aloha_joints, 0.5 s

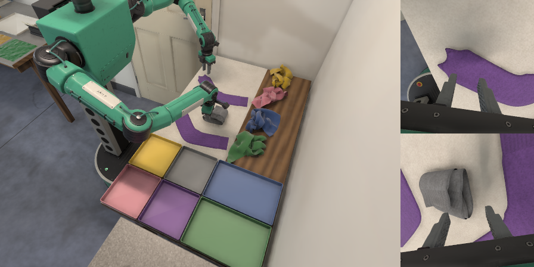R joints 73 9 -92 79 -100 69 -116, 584 101 92, -2 25 -97, 10 -96 -25, 60. L joints 37 81 -62 119 71 -72 102, 413 437 83, 0 0 -100, 89 -46 0, 36. Torso joints 688. Base. Camera 894 -695 1013, -26 56 -79, 91 42 0
[0.650, 1.416, -1.085, 2.083, 1.240, -1.263, 1.782, 0.33, 1.271, 0.160, -1.605, 1.386, -1.749, 1.203, -2.025, 0.54, 0.688, 0.000, 0.000, 0.000]

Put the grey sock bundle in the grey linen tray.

[0.650, 1.416, -1.085, 2.083, 1.240, -1.263, 1.783, 0.33, 1.233, 0.097, -1.602, 1.263, -1.752, 1.159, -2.031, 0.51, 0.688, 0.000, 0.000, 0.000]
